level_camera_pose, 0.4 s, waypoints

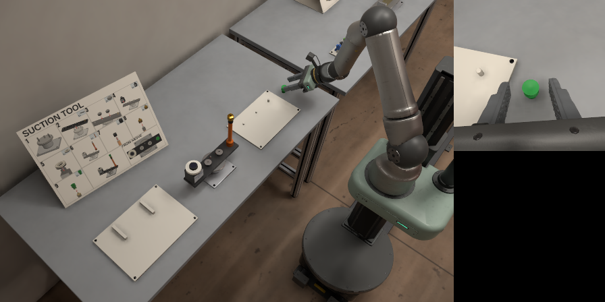R 267 1196 1213, -73 62 28, 36 0 93, 48. Base. Camera 1249, 1 81 59, 100 -1 0
R567799553427562528536500593048 B500500500

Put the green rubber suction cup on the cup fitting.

R564806555427562528536500593048
